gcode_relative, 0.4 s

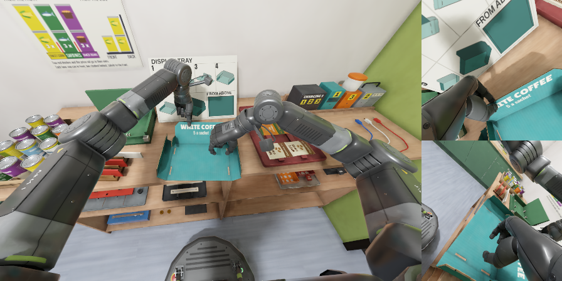R 410 -72 93, 10 1 -100, 6 100 1, 18, tips 15 23 124, 15 70 125, 7 43 74, -10 40 66, -21 39 59. L 593 44 77, -48 1 -87, -87 1 48, 0, tips 15 -40 123, 17 -51 125, 6 -45 62, -10 -43 56, -22 -42 51. Base. Head -5 44. Camera 110 -8 495, 66 -6 -74, -9 -100 1

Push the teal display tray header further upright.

T1 G91 G1 X19.9 Y19.0 Z-17.7 A0.0 B0.0 C0.0 S17.9
T2 G91 G1 X15.3 Y-2.3 Z0.8
